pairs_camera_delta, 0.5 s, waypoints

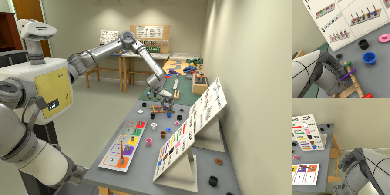R -211 183 465, -12 38 92, 76 63 -16, 47, tips 13 19 134, 25 82 136, 7 82 135, -10 43 71. L 148 76 1213, -1 88 47, -100 3 -8, 16, tips 16 -35 134, 26 -67 135, 7 -66 135, -11 -44 71. Base. Camera 579, 1 -92 -40

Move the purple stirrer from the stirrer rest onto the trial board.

R: position x=+0 y=+0 z=+0 grip=-1 thumb thumb_x=+0 thumb_y=+0 thumb_z=+0 index index_x=+0 index_y=+0 index_z=+0 middle middle_x=+0 middle_y=+0 middle_z=+0 ring ring_x=+0 ring_y=+0 ring_z=+1 | L: position x=+0 y=+3 z=+2 rotation rx=-0.1 ry=-0.2 rz=+0.4 grip=-12 thumb thumb_x=+2 thumb_y=-7 thumb_z=+0 index index_x=+0 index_y=+8 index_z=+0 middle middle_x=+0 middle_y=+1 middle_z=+0 ring ring_x=+0 ring_y=+0 ring_z=+0 | base forward=+0 left=+0 turn_left=+0.0
